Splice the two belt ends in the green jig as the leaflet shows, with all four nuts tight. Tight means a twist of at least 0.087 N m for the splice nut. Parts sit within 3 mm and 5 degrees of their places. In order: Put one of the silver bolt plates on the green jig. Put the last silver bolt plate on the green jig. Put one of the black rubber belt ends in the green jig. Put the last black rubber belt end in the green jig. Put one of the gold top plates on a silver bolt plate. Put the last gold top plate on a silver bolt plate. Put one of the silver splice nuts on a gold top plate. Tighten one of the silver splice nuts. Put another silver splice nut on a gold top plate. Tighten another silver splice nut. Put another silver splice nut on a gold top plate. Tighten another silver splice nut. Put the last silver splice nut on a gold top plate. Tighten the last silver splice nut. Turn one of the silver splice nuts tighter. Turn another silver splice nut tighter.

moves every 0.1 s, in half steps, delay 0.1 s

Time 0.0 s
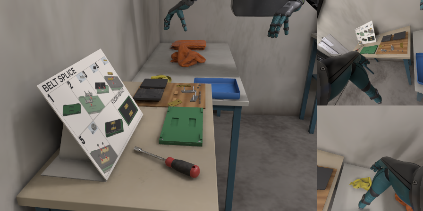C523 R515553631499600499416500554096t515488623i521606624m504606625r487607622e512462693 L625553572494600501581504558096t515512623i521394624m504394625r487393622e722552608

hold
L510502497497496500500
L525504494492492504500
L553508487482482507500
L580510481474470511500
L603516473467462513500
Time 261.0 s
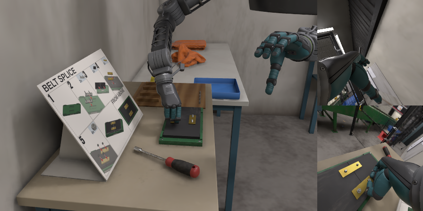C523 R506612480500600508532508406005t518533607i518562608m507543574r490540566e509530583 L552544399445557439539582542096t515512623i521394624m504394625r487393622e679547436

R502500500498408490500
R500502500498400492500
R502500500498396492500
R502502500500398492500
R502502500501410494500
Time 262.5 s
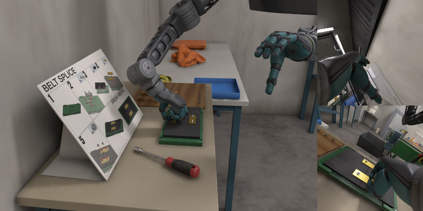C523 R508613481501600508600499491000t518536607i519557609m507543575r490540566e521529546 L552544399445557439539582542096t515512623i521394624m504394625r487393622e679547436

R498502502500504502500t500504497i501494496m500500497r500500497
R498500500500508502500t501507497i502493496
R498500500500514500500i501493496m500500497r500500497e487498519
R498500500500540502500t500507497i501491496m500500497r500500497
R496502501501574506500m500500497
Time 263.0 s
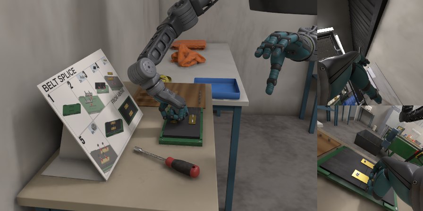C523 R508614480501600508598501483000t518535606i519556608m507543571r490540562e519529549 L552544399445557439539582542096t515512623i521394624m504394625r487393622e679547436

R496502501502600510500m500500497r500500497e458514627
R496502503502608510500t500508496m500500497r500501497
R496502503500602508500
R496502503499592506500i502492495m500500497r500501498
R498502502499582506500
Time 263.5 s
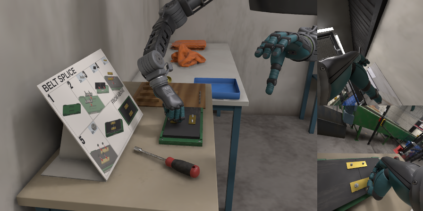C523 R506613480500600508554507416000t518535607i519555608m507543567r490541558e510531574 L552544399445557439539582542096t515512623i521394624m504394625r487393622e679547436

R499502504502578508500m500500497r500501498
R501502504502574508500
R500502502499574506500
R502502502499576506500m500502499r500501499
R502502502500580508500
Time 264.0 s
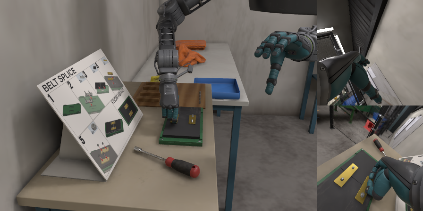C523 R506613480501600508490508401000t518535607i520555608m507544563r490542556e509531585 L552544399445557439539582542096t515512623i521394624m504394625r487393622e679548436

R502502502502586508500
R502502502502596508500
R502502500502606510500
R502502500502610512500
R502502500502610512500
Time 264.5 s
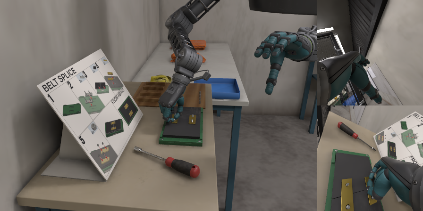C523 R506613481502600508421507439000t518535606i520555608m507545563r490543555e517543584 L552544399445557439539582542096t515512623i521394624m504394625r487393622e679548436

R502502500502610512500
R502502500502598510500e551526418
R502502500502560508500
R502500500503524504500
hold
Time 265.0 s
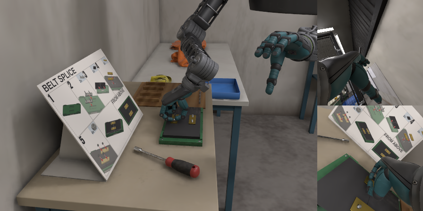C523 R507613482502600507400502506000t517535606i520555608m507545563r490543555e530551568 L552544399445557439539582542096t515512623i521394624m504394625r487393622e679547436

hold
Rt502507496i501493496
Rt501503498i500497498
Rt500499500i500501500
R500500498t499497501i499503500
Rt500495501i500505500
